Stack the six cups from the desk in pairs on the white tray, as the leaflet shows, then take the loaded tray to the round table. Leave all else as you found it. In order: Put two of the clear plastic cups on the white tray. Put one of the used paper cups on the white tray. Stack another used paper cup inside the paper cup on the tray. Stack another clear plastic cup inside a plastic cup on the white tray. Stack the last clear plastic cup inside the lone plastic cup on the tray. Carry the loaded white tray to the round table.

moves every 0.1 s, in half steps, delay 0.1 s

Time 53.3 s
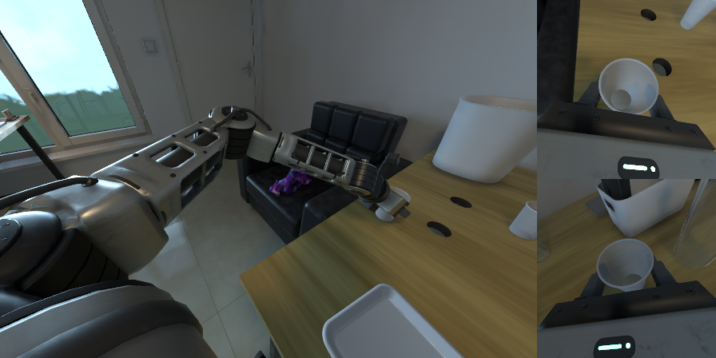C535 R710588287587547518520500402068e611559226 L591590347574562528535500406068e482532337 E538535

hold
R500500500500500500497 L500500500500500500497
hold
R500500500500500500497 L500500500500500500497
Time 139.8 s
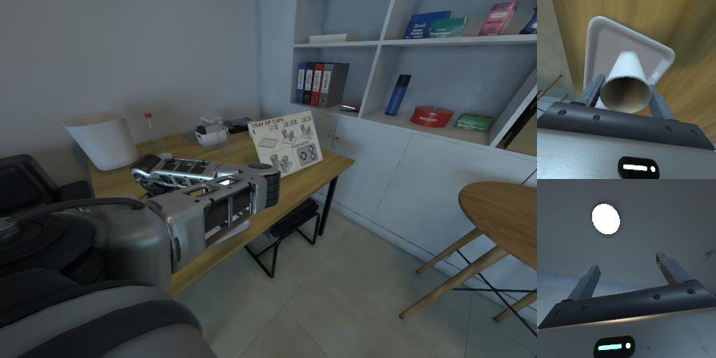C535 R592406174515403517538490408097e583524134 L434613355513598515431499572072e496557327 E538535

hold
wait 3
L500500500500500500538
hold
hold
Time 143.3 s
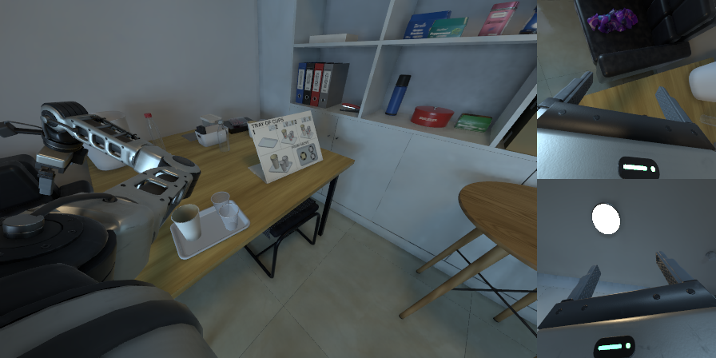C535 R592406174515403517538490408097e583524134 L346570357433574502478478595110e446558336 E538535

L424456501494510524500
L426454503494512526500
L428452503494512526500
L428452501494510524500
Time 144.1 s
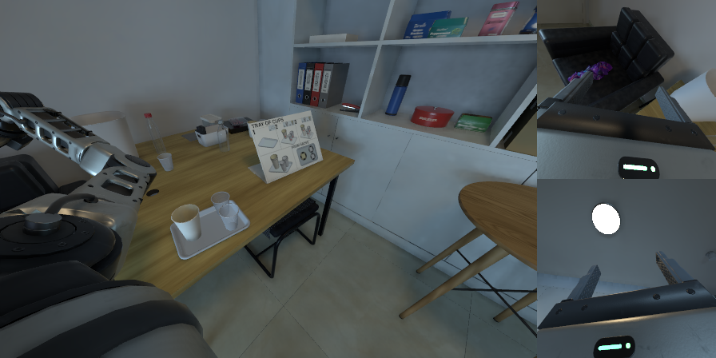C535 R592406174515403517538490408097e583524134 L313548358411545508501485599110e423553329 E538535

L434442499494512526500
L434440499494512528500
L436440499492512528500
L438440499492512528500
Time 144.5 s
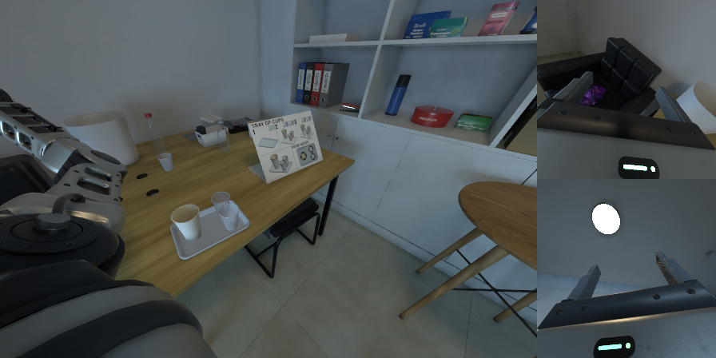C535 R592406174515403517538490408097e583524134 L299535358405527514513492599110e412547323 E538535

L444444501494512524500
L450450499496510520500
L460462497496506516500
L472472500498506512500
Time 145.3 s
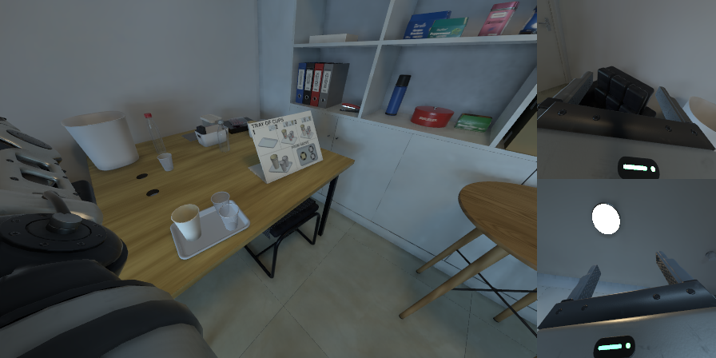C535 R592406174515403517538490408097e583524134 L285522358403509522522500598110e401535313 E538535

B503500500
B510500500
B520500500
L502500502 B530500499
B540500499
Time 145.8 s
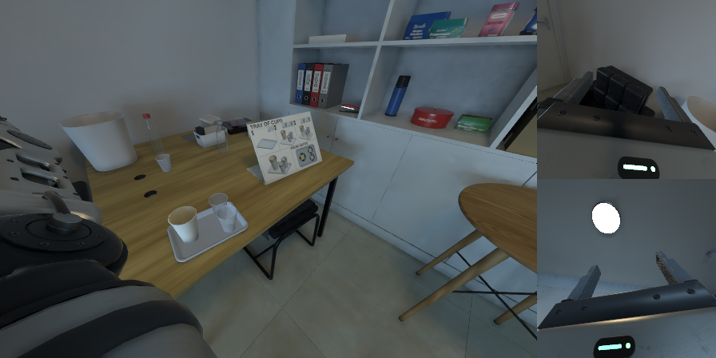C535 R592406174515403517538490408097e584524136 L285522358403509522522500598110e402535315 E538535

B547500499
B554500499
B559500499
B563500499
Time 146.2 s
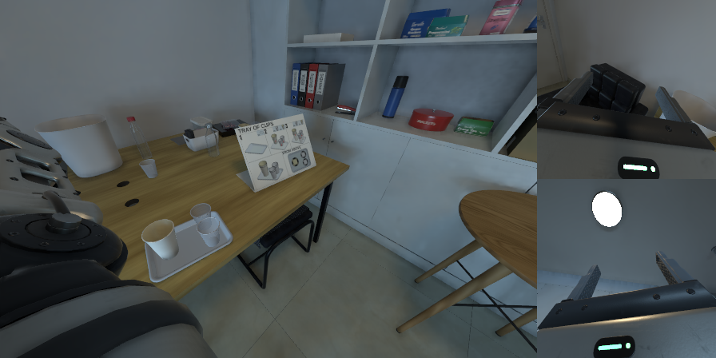C535 R592406174515403517538490408097e585524137 L285522358403509522522500598110e403535316 E538535

B565500499
B566500499
B566500499
B564500499
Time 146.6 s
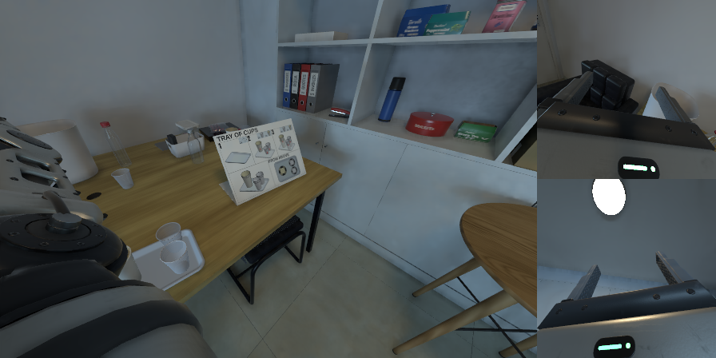C535 R592406174515403517538490408097e585524137 L285522358403509522522500598110e403535316 E538535

B560500499
B554500499
B548500499
B540500500
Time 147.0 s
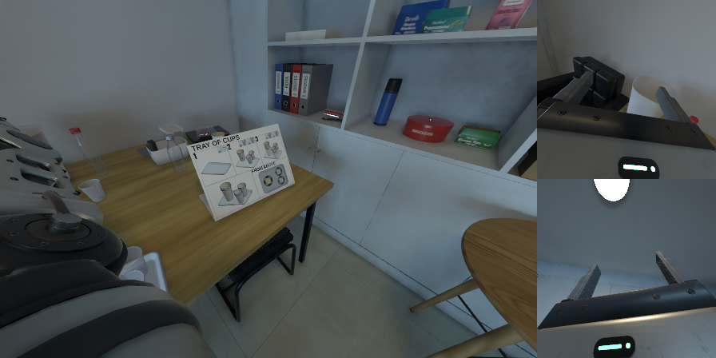C535 R592406175515403517538490408097e584524136 L285522358403509522522500598110e402535315 E538535

B532500500
B523500500
B513500500
B505500500
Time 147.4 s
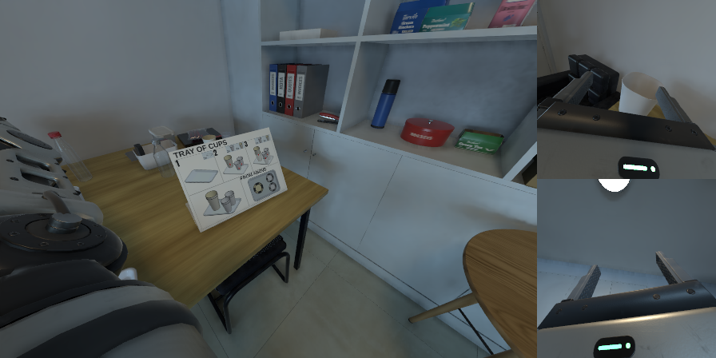C535 R592406175515403517538490408097e583524134 L285522358403509522522500598110e401535313 E538535

B507500500
B516500500
B528500500
B538500501
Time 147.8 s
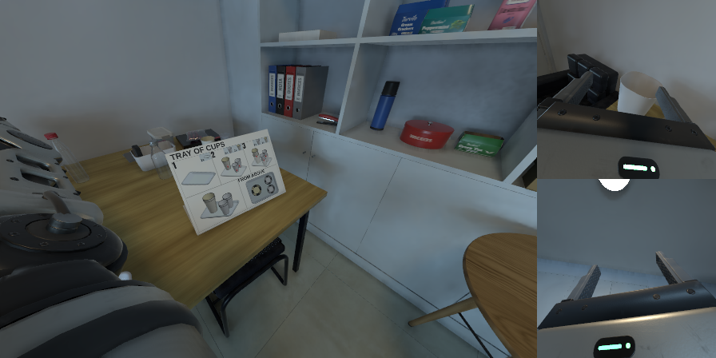C535 R592406174515403517538490408097e584525136 L285522358403509522522500598110e402535315 E538535

B546500501
B553500501
B559500501
B563500502
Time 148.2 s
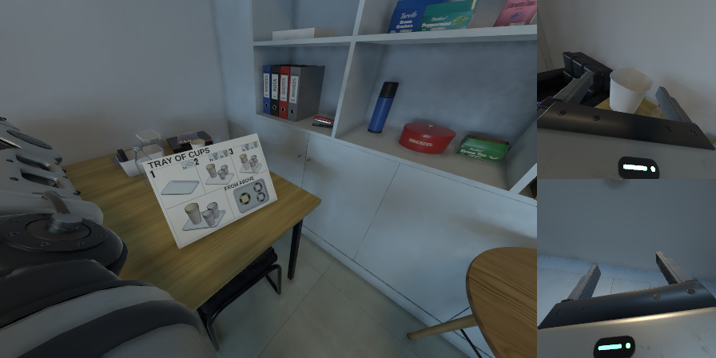C535 R592406174515403517538490408097e585524137 L285522358403509522522500598110e403535316 E538535

B565500502
B566500501
B565500501
B563500502
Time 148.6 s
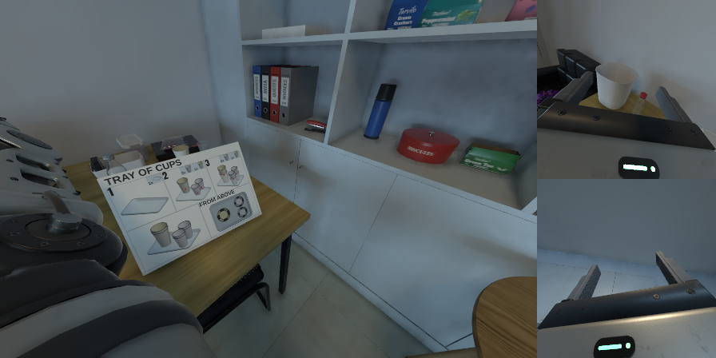C535 R592406174515403517538490408097e585524137 L285522358403509522522500598110e403535316 E538535

B560500502
B555500501
B548500501
B540500501
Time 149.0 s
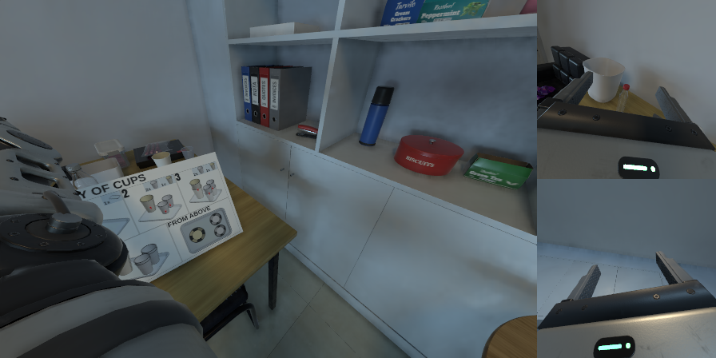C535 R592406175515403517538490408097e584524136 L285522358403509522522500598110e402535314 E538535

B531500501
B522500500
B512500500
hold
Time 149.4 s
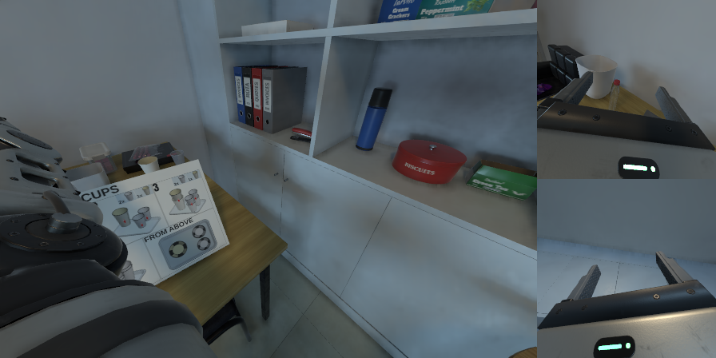C535 R592406175515403517538490408097e583524134 L285522358403509522522500598110e401535313 E538535

hold
hold
hold
hold
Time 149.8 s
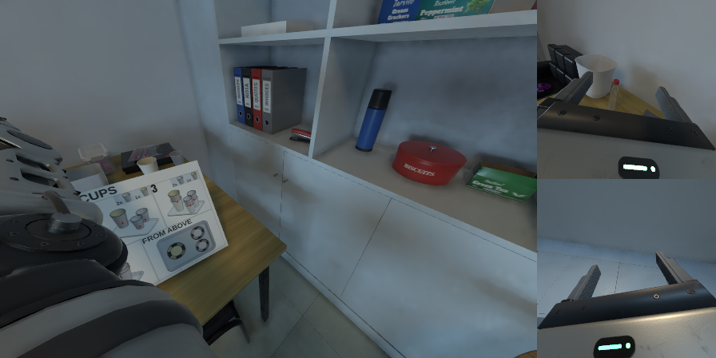C535 R592406174515403517538490408097e583524134 L285522358403509522522500598110e401535313 E538535

hold
hold
B502500500
B508500500
B517500500
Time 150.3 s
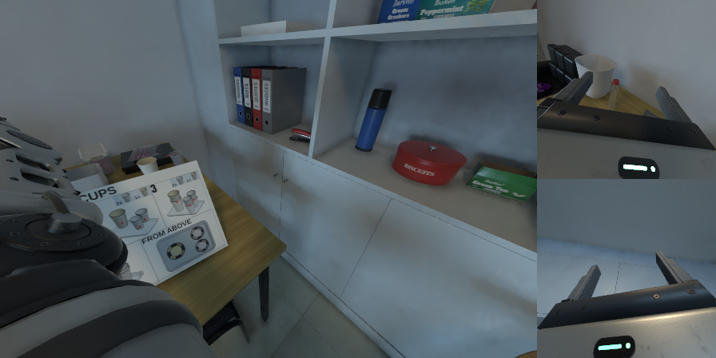C535 R592406174515403517538490408097e583524135 L285522358403509522522500598110e401535314 E538535

B527500500
B536500500
B544500500
B550500500
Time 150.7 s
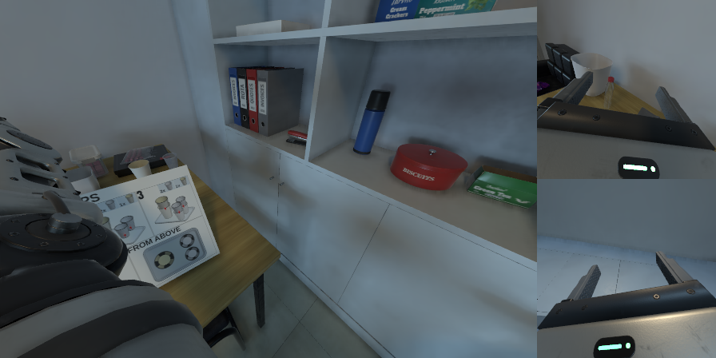C535 R592406174515403517538490408097e584524136 L285522358403509522522500598110e402535315 E538535

B556500500
B561500500
B565500500
B567500500
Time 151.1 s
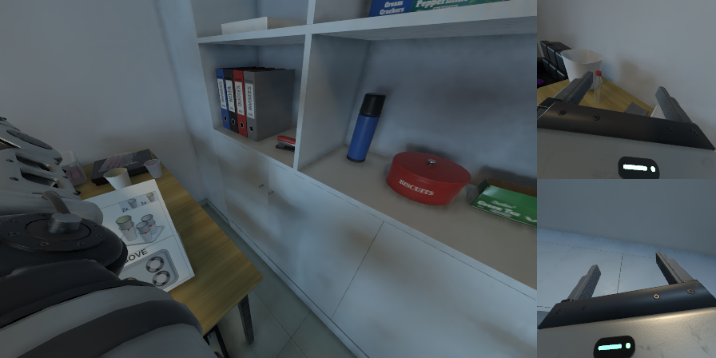C535 R592406174515403517538490408097e585524137 L285522358403509522522500598110e403535316 E538535

B567500500
B566500499
B564500499
B561500500
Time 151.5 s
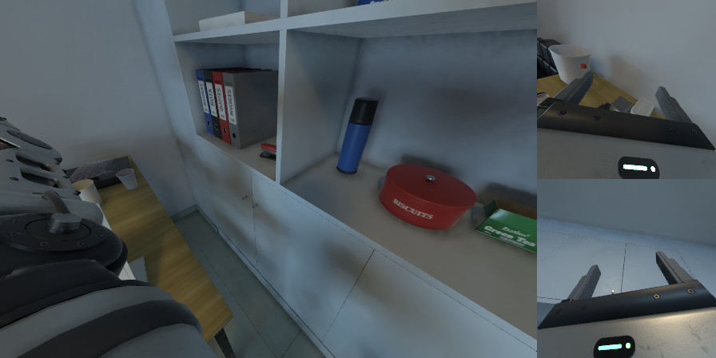C535 R592406174515403517538490408097e585524137 L285522358403509522522500598110e403535316 E538535

B556500500
B550500500
B543500500
B536500500
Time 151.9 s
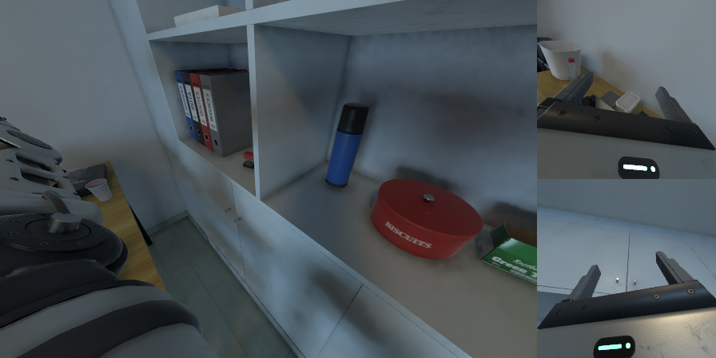C535 R592406175515403517538490408097e584524135 L285522358403509522522500598110e402535314 E538535

B527500500
B518500500
B508500500
hold
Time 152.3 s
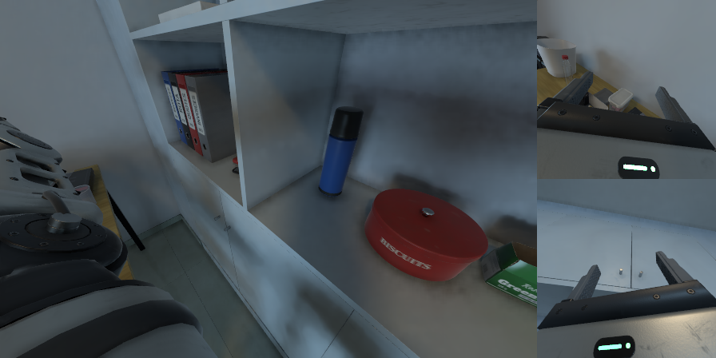C535 R592406175515403517538490408097e583524134 L285522358403509522522500598110e400535313 E538535

hold
hold
hold
hold
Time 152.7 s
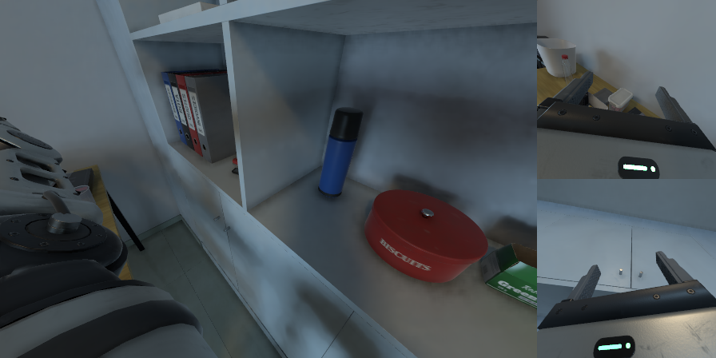C535 R592406174515403517538490408097e583524134 L285522358403509522522500598110e401535313 E538535

hold
hold
R500506500e500506500 L500506500e500506500
R500516500e500516500 L500516500e500516500
R500526500e500526500 L500528500e500528500
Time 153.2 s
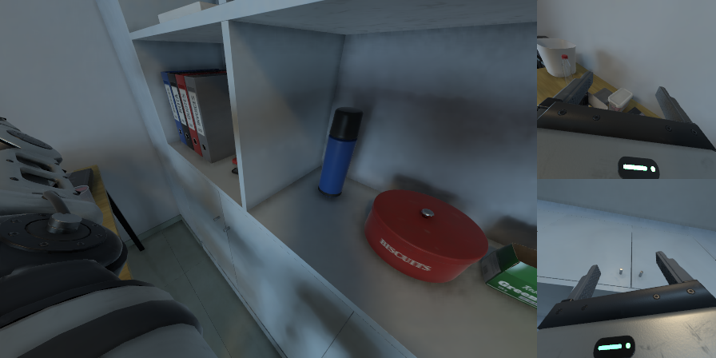C535 R592406174515403517538490408097e583525134 L285522358403509522522500598110e401535313 E538535

R500536500e500536500 L500536500e500536500
R500544500e500544500 L500542500e502542502
R500550500e500550500 L500550500e502546504
R500550500e500550500 L500552500e502548502
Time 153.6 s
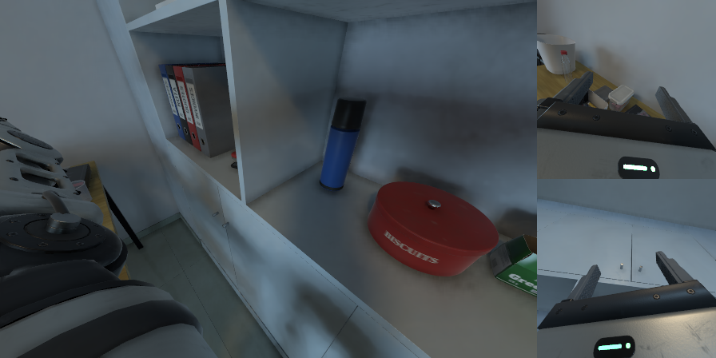C535 R592407174515403517538490408097e583527134 L285523358403509522522500598110e401536313 E538535

R500548500e500548500 L500548500e500548502
R500546500e500546500 L500546500e500546500
R500544500e500544500 L500544500e500544500
R500542500e500542500 L500544502e500544500
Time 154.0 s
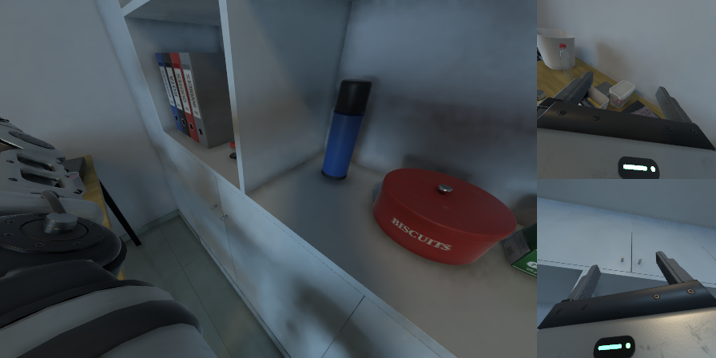C535 R592408174515403517538490408097e583527134 L285524358403509522522500598110e401537314 E538535

R500542500e500542500 L500542500e500544500
R500544500e500542500 L500542500e500544500
R500544500e500542500 L500542500e500544500
R500542500e500542500 L500544500e500544500
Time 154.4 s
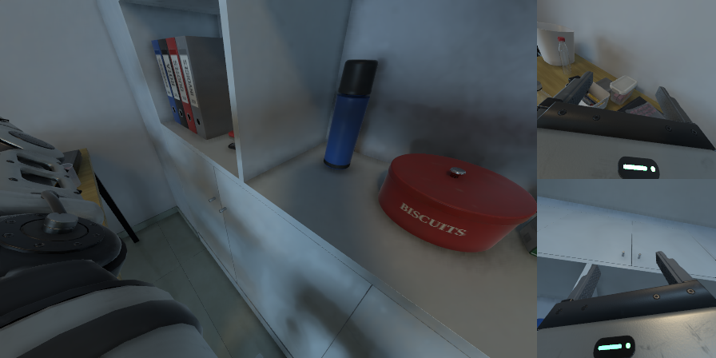C535 R592408174515403517538490408097e583527134 L285524358403509522522500598110e401537313 E538535

R500542500e500542500 L500544500e500544500
R500542500e500542500 L500542500e500542500
R500540500e500540500 L500540500e500540500
R500540500e500540500 L500540500e500540500
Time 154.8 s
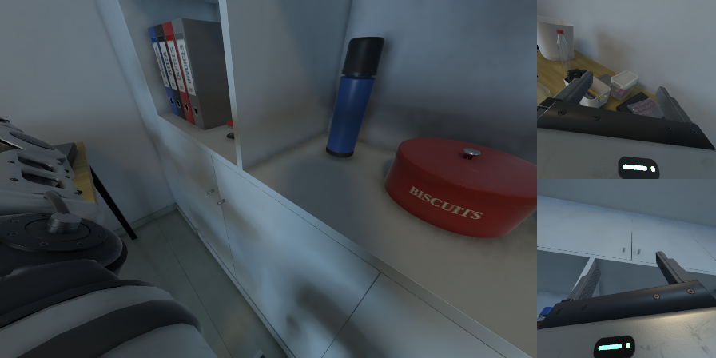C535 R592408174515403517538490408097e583527134 L285524358403509522522500598110e401537313 E538535

R500542500e500542500 L500542500e500542500
R500544500e500542500 L500542500e500542500
R500538500e500538500 L500540500e500540500
R500536500e500536500 L500538500e500538500
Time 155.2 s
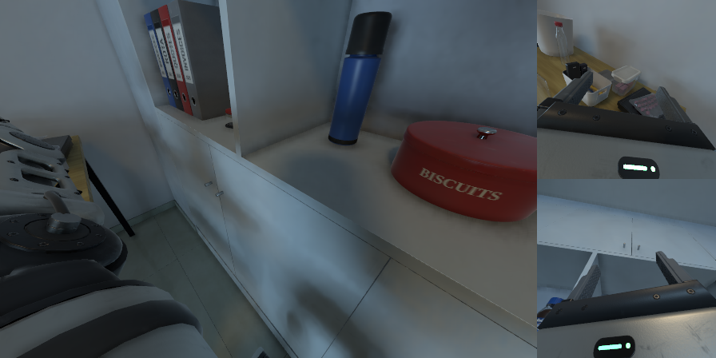C535 R592408174515403517538490408097e583527134 L285524358403509522522500598110e401537313 E538535

R500536500e500536500 L500536500e500536500
R500530500e500530500 L500530500e498532498
R500520500e498520502 L500520500e496526496
R500510500 L500510500
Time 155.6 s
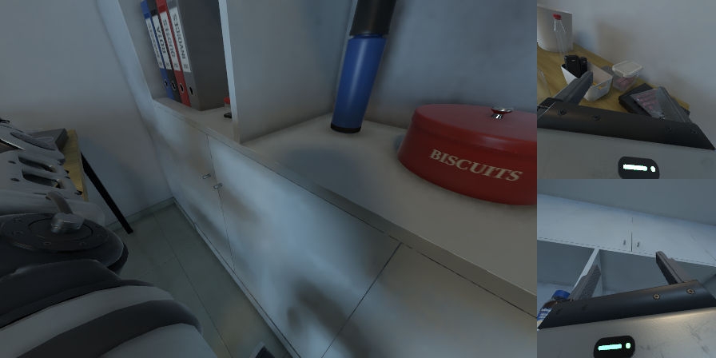C535 R592407174515403517538490408097e583526134 L285523358403509522522500598110e401536313 E538535

hold
hold
hold
hold
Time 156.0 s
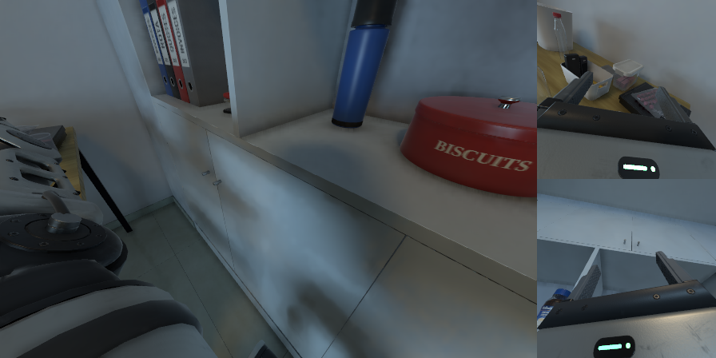C535 R592406174515403517538490408097e583524134 L285522358403509522522500598110e401535313 E538535

hold
L500508500
L500516500
L500524502
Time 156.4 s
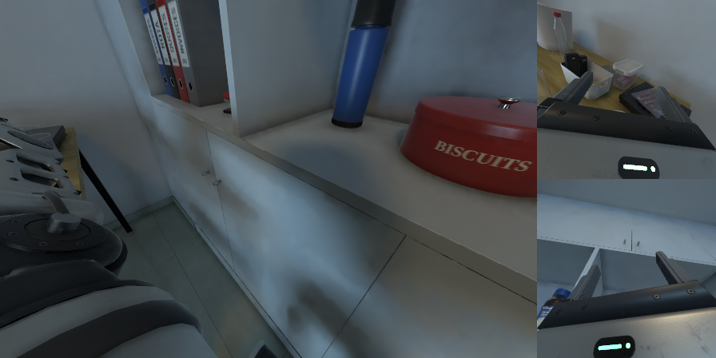C535 R592406174515403517538490408097e583524134 L285524358403509522522500598110e401536313 E538535

L500528500500502500500
L498536500
L498542502
L500546504500502500500
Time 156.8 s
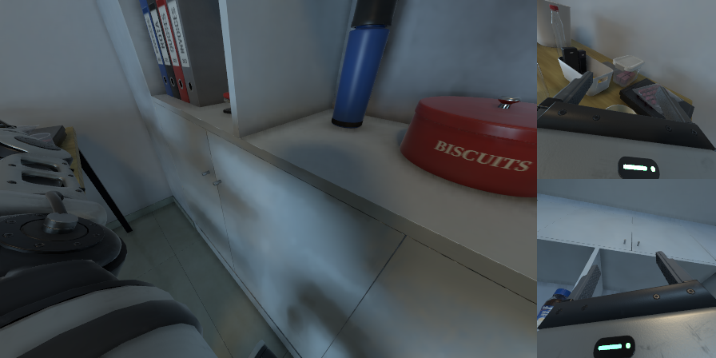C535 R592406174515403517538490408097e583525134 L285532358403509523523500597110e403539315 E538535

L498546502
L498546502
L498542502500502500500
L500544504
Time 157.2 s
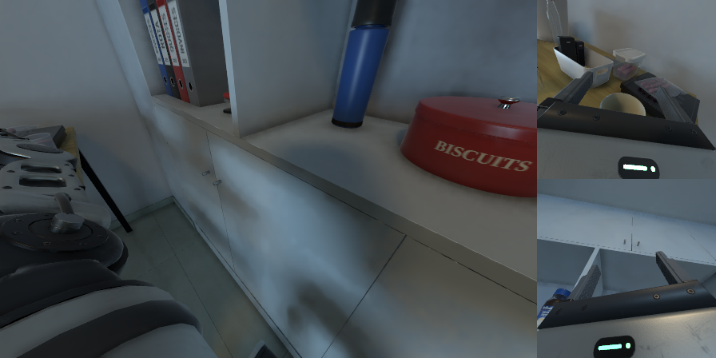C535 R592406174515403517538490408097e583525134 L285542359403508524524500597110e403542315 E538535

L498546504
L500540502
L500528500500502500500
L500522502
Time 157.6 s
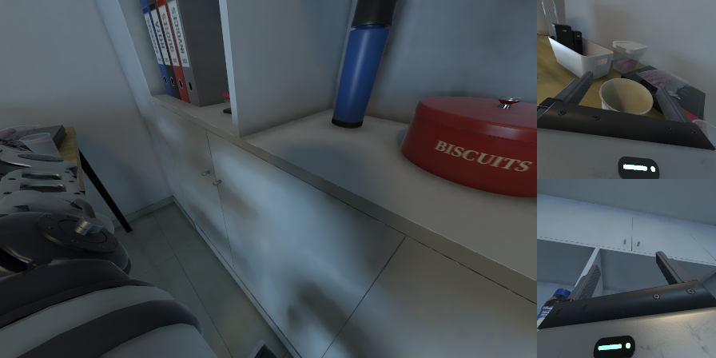C535 R592406174515403517538490408097e583525134 L285550359404508525525500597110e402546314 E538535

L500518500
hold
L500502500
hold
